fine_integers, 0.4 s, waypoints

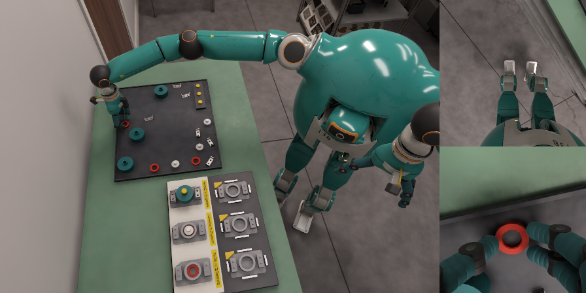R 376 -734 32, -1 1 -100, -88 -47 0, 24, tips 0 -21 145, 12 20 147, -12 20 147. L 362 85 307, 0 0 -100, 0 -100 0, 126, tips 0 75 145, 12 -74 147, -12 -74 147. Base. Camera 779 -90 916, -47 -26 -85, -49 87 1
37593,-73379,3172,-26862,16200,137,2394,0,-2099,14547,1152,2008,14681,-1152,2002,14668,36234,8496,30742,-31402,16,-23,12610,0,7514,14545,1151,-7402,14656,-1152,-7403,14656,0,0,0

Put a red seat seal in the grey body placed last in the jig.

37583,-73393,3152,-26862,16206,126,1369,0,-1599,14547,1151,1408,14681,-1151,1502,14668,36221,8478,30715,-31400,14,-22,12610,0,7514,14545,1152,-7402,14656,-1152,-7403,14656,3,3,0
